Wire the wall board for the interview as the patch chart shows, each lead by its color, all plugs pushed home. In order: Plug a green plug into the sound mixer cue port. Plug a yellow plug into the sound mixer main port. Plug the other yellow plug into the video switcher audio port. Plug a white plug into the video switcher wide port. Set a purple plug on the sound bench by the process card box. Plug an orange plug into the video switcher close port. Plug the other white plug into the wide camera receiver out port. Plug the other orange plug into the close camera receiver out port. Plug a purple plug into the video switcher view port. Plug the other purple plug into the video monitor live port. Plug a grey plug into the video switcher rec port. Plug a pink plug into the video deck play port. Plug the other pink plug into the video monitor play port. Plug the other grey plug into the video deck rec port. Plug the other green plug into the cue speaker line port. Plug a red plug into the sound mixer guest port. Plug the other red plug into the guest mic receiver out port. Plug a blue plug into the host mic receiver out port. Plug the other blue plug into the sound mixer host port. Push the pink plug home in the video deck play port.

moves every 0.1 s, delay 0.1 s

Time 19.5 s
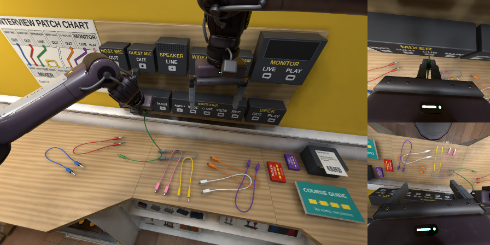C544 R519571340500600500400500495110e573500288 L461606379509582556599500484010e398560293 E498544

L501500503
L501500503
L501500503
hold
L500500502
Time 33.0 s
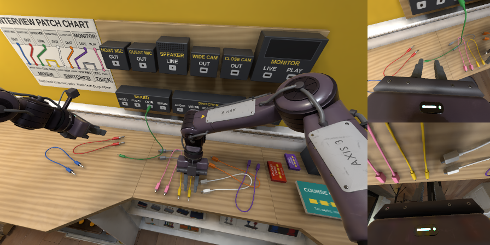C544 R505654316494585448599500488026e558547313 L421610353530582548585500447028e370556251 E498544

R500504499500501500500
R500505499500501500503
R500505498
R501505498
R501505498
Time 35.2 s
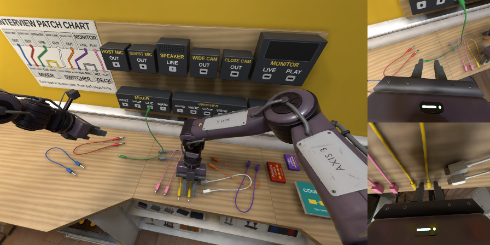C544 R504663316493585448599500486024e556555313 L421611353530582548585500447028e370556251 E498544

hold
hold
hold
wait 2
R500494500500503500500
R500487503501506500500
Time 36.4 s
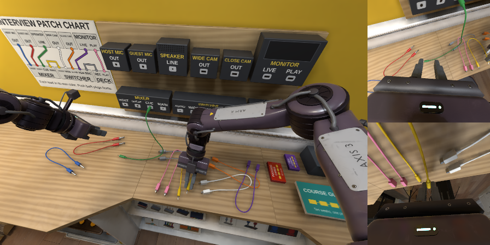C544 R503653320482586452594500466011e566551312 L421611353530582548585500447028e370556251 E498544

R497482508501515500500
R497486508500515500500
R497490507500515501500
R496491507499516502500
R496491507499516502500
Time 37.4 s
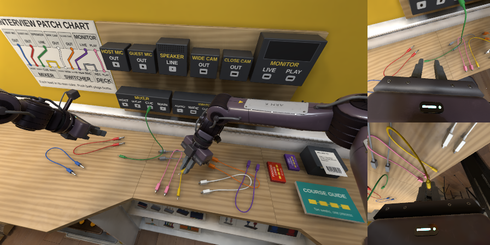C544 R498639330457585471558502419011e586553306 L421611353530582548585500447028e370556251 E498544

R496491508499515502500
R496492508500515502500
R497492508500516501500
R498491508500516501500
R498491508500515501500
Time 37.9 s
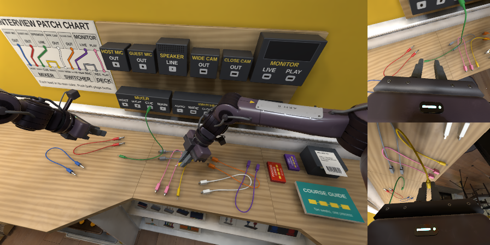C544 R495635335448584484532502405011e592556303 L421611353530582548585500447028e370556251 E498544

R498491509500515501500e505500497
R498492509500515501500
R498491509500515501500
R498491508499516501500
R498491508499516502500
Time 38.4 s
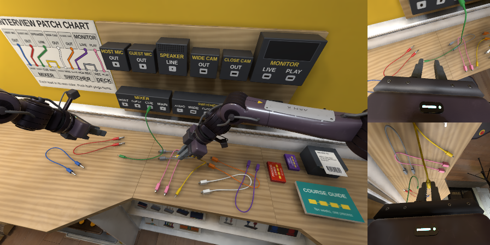C544 R494630340444583500503501400011e595557301 L421611353530582548585500447028e370556251 E498544

R498491508499515502500
R497492508498515503500
R496492507497514504500
R495492506497514505500
R494492505496513506500e500503500
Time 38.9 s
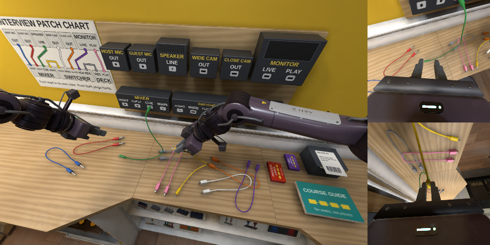C544 R492626345442581513474497404011e597559300 L421611353530582548585500447028e370556251 E498544

R494493505495513507500
R494492506495513507500
R494492505495513506500
R494492505496513506500
R494493505496513507500
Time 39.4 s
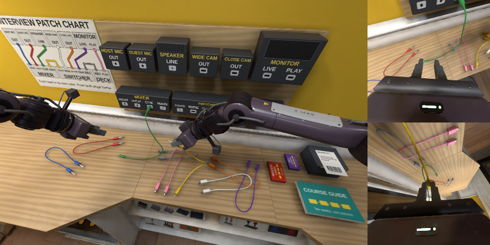C544 R488621348438575521451484414011e598561299 L421610353530582548585500447028e370556251 E498544

R495493506495513507500
R495493507495513507500
R494493507496513506500
R494493507496514506500e495502503
R495492506495514507500
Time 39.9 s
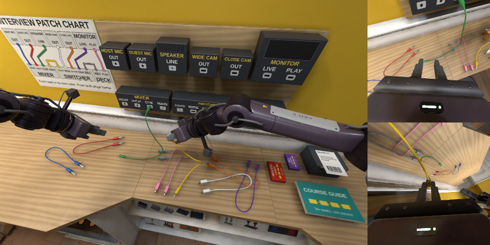C544 R484618352435570531434470431011e597564299 L421610353530582548585500447028e370556251 E498544

R495492506495513507500
R495493506495513507500
R495493507496513506500
R494492506496513506500
R494492506495513507500
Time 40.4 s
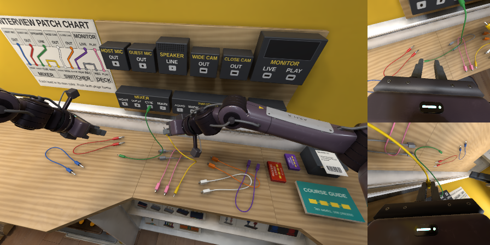C544 R480614357436565541424455453011e595566300 L421610353530582548585500447028e370556251 E498544

R495493506495513507500
R496493506496514506500
R496494506496514506500
R495493506495513507500e490501505
R496492506495513507500
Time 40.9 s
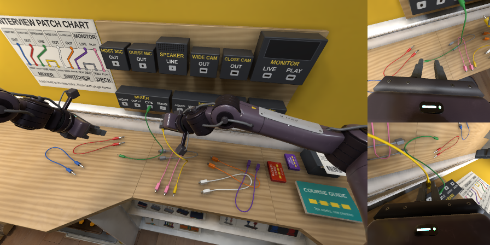C544 R477611360441562552421442478011e591569302 L421610353530582548585500447028e370556251 E498544

R496493506495513506500
R496494507495513506500
R497493512496513506500
R499493518496512506500
R502496519497508504500e488511502
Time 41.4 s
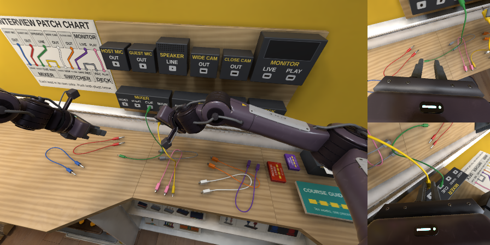C544 R474607366447560560427432504011e585571305 L421610353530582548585500447028e370556251 E498544

R504498518499504502500
R503499510
R502498502
hold
hold
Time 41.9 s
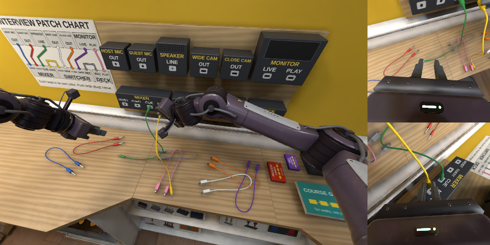C544 R475607373450560562430429512011e582574305 L421610353530582548585500447028e370556251 E498544

R501499499
hold
hold
hold
hold
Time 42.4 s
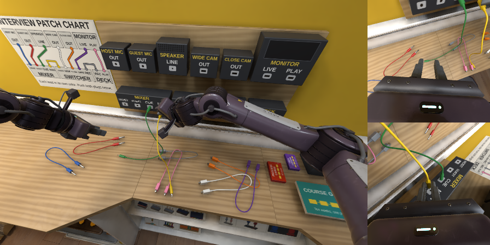C544 R475606373450560562430430511011e582574305 L421610353530582548585500447028e370556251 E498544

hold
R501499500
R501499501
R501498503
R501498503
R501498503
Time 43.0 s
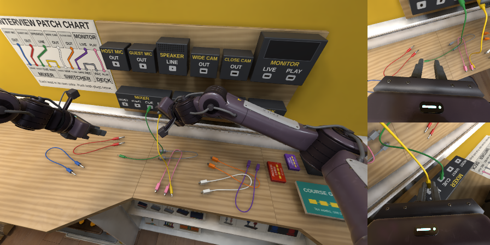C544 R475606375450560562430430511011e582573305 L421610353530582548585500447028e370556251 E498544

R501498503
R501499503
R501500502
R502499501
R502499502
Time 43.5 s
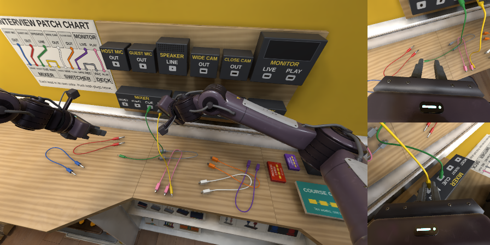C544 R475606376450560562430430511011e581573306 L421610353530582548585500447028e370556251 E498544

hold
R501500503
hold
R501500502
R501500503
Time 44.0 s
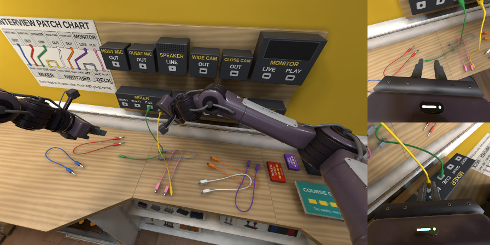C544 R475606377450560562430430511011e581573306 L421610353530582548585500447028e370556251 E498544

R500499504
R500499503
R501499499
hold
R500499499
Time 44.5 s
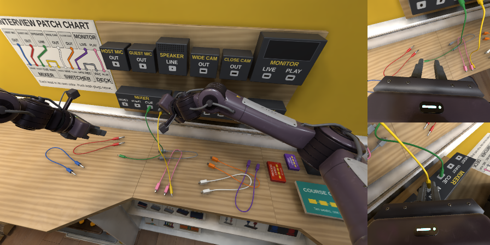C544 R475606378450560562430430512011e580573306 L421610353530582548585500447028e370556251 E498544

hold
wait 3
R500499500
R500499501
R500500502
hold
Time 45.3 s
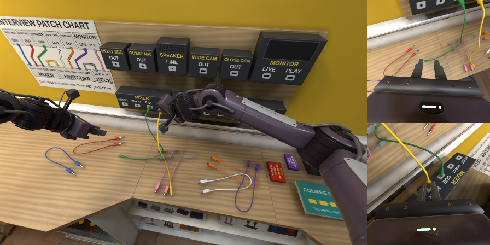C544 R475606378450560562430430512011e580573306 L420610353530582548585500447028e370556251 E498544

R501500503
R501500504
R501500505
R501500505
R501500506
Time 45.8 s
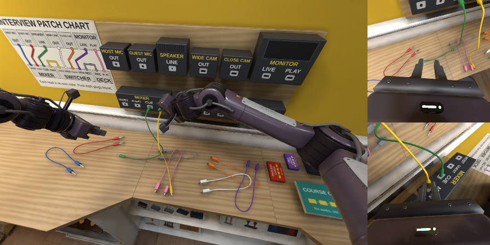C544 R475606379449560562430430511011e580573307 L420610353530582549585500447028e370556252 E498544

hold
R502500507
hold
R502500508
R502500507
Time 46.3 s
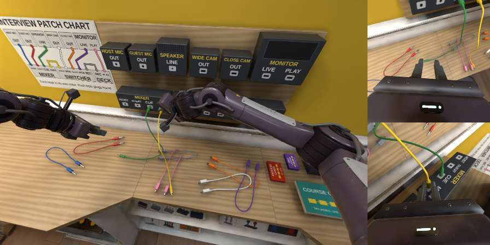C544 R475606380449560561430430511011e580573307 L421610354530582548585500447028e370556252 E498544

R501500507
hold
R501500507
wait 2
R501500506
R501500504
R501500503
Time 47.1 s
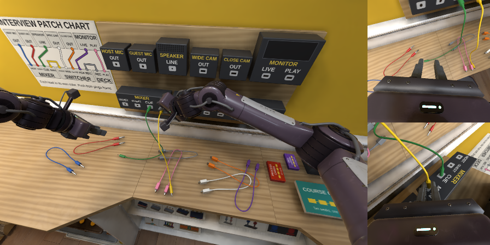C544 R475606381449561561430430511011e579573307 L420610354530582549585500447028e370556253 E498544

R501500501
R500500500
R500500499
R500500498
hold
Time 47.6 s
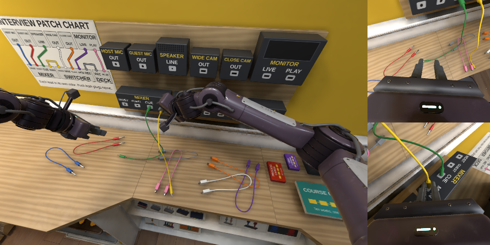C544 R475606379450560562430430511011e580573306 L421610353530582548585500447028e370556251 E498544

hold
R500500498500500500515
hold
hold
hold
hold
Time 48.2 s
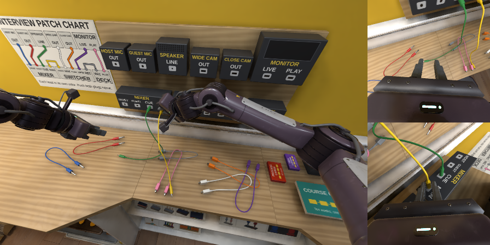C544 R475606379450560562430430511022e580573306 L421610353530582548585500447028e370556251 E498544

hold
hold
R502499499
hold
hold
R504495492
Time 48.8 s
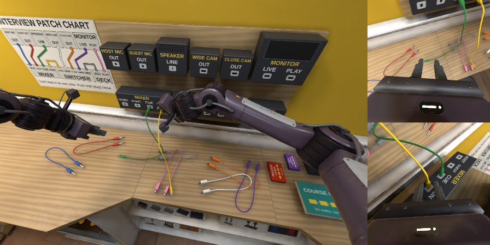C544 R475606379450560562430430511026e580574306 L421610353530582548585500447028e370556251 E498544

R508490484500499500500
R512487475501497499500
R513487468502494498500e519493493
R511493472503490496500
R507499481504487494500
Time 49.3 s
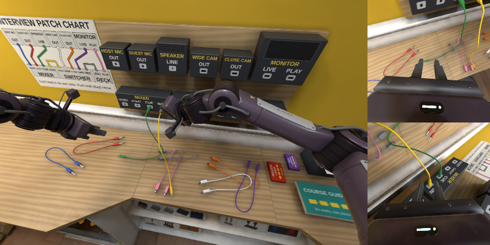C544 R480601368447560560428431505026e587572303 L421610353530582548585500447028e370556251 E498544

R505504487505485493500
R504506489505485493500
R505506488505485493500
R505505487505485493500
R505505488505485493500
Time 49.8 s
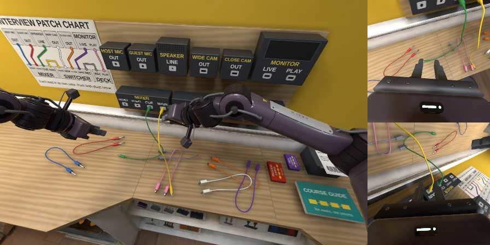C544 R482604361440562550422442478026e594570300 L421610353530582548585500447028e370556251 E498544

R505506488505485494500
R505507488505485494500
R505507488505485493500
R505506488505485493500e503492500
R505507487505486493500
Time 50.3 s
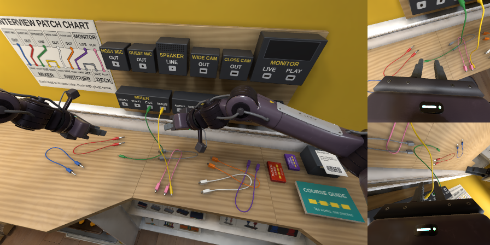C544 R484608355435566538425456450026e597569298 L421610353530582548585500447028e370556251 E498544

R505507487505486493500
R505507488504485493500
R506507489504485493500
R506507488505485493500
R506507487505485493500
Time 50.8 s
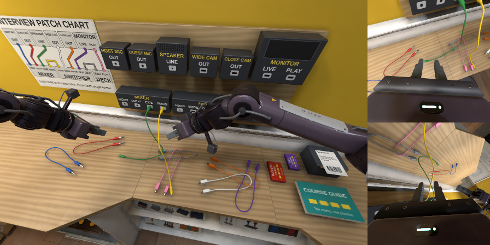C544 R487612349436572526438471427026e599566298 L421610353530582548585500447028e370556251 E498544

R506506487505485494500
R506506488505486494500
R506507488505486493500
R506507488505485493500
R506507489505485493500
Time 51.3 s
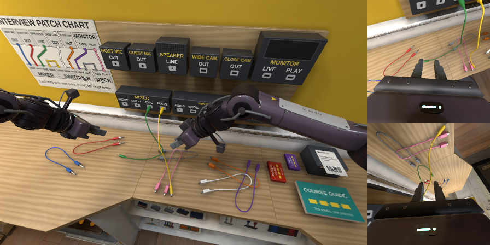C544 R490616342439578516458486410026e599563298 L421610353530582548585500447028e370556251 E498544

R506507489505485493500e496491504
R505507488505485493500
R504507488504485494500
R504507488504485495500
R502507490503484497500
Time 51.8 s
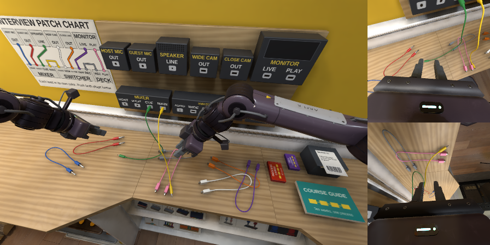C544 R492620336446584506485498401026e597560300 L421610353530582548585500447028e370556251 E498544

R499507491502483498500
R498507491501483499500
R497506490500483499500
R497506490500483499500
R497507491501483499500
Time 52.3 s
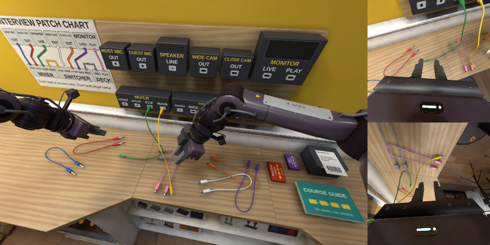C544 R491624332449586491518501402026e593559303 L421610353530582548585500447028e370556251 E498544

R497507491501483500500
R498506491500484500500
R499506491500484499500
R498506492501483499500e481492509
R498507492501483499500
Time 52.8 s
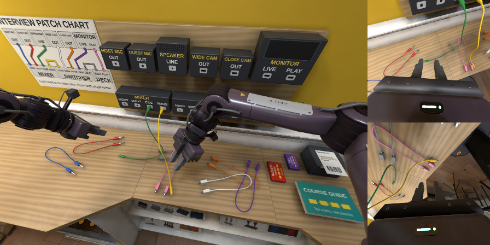C544 R489628327455586477548501412026e585558306 L421610353530582548585500447028e370556251 E498544

R498508492501483500500
R498507491500483500500
R498506492500483499500
R498506492501483499500
R498507492501483499500
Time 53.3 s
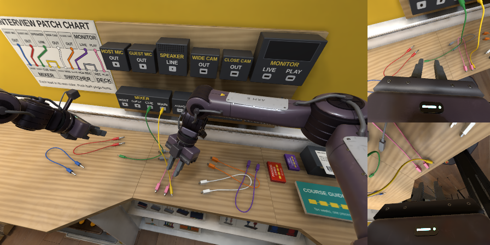C544 R487633323467587464574501433026e575555310 L421611353530582548585500447028e370556251 E498544

R499507492501483499500
R498506492501483500500
R498506492501484500500
R499507492501484499500e473488502
R500507492500483499500e469484501
